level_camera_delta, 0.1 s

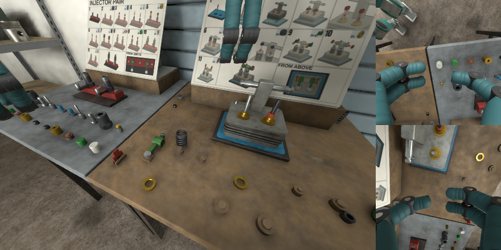R 75 56 254, 3 100 6, -13 6 -99, 20, tips 0 -19 129, 12 18 130, -12 18 130. L -251 99 153, 0 100 0, -84 0 54, 36, tips 0 27 129, 12 -25 131, -12 -26 131. Base. Head -17 40. Camera 251, 0 64 77, 100 0 0

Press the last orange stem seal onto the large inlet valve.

R505500499500500500501t500500500i500500500m500500500 L500500500500500500501t500500500i500500500m500500500 B500500500 E501500
